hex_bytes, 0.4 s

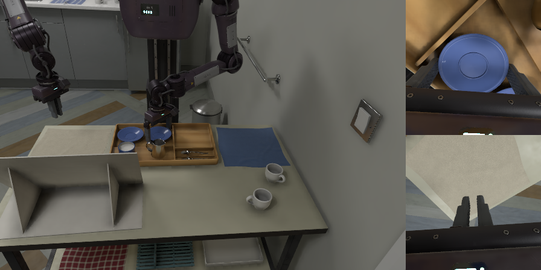R -497 594 915, 0 100 0, -41 0 -91, 11. L -140 735 1017, 0 100 0, -62 0 -78, 109. Base. Camera 758, 4 58 81, 100 -7 0

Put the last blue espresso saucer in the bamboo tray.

800800800800800800E587FA8027DF800800800000800800800
